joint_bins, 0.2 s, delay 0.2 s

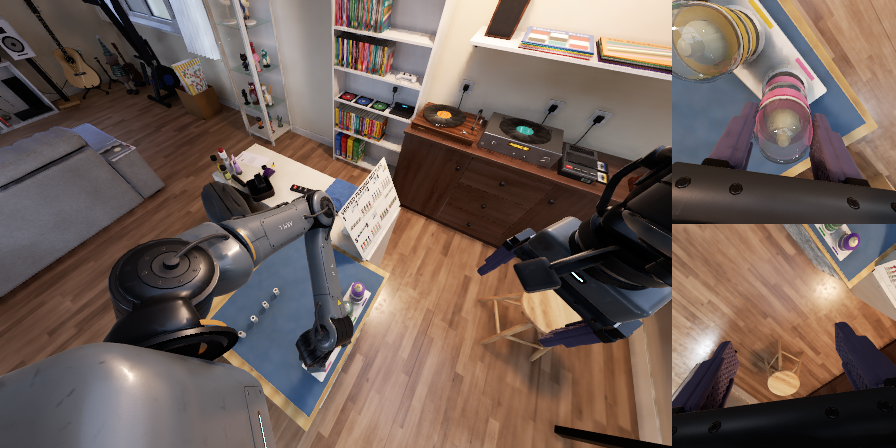R joints 150 -7 -130 86 -43 63 -172, 461 47 1424, 0 0 -100, 0 100 0, 94. L joints 60 34 -123 123 -59 -46 -25, 169 159 906, -1 1 -100, -32 -95 0, 51. Torso joints 772. Base. Camera 191 66 1735, 25 53 -81, 91 -42 0

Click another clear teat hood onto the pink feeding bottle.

128 128 128 128 128 128 128 255 127 128 128 126 131 127 125 115 128 128 128 128
